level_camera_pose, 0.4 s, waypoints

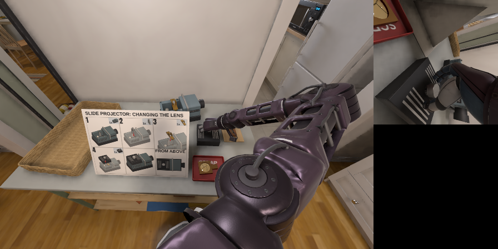R 112 552 460, 2 89 46, -100 0 4, 53, tips 13 6 105, 20 72 106, 6 72 106, -8 34 56, -18 32 50. Base. Head -48 47. Camera 610, 0 74 68, 100 0 0
R528638365502589546400500504053t500500500i500500500m500500500r500500500l500500500 B500500500 E500500

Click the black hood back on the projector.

R528638365502589546400500504042t500506500i500495500m500492500
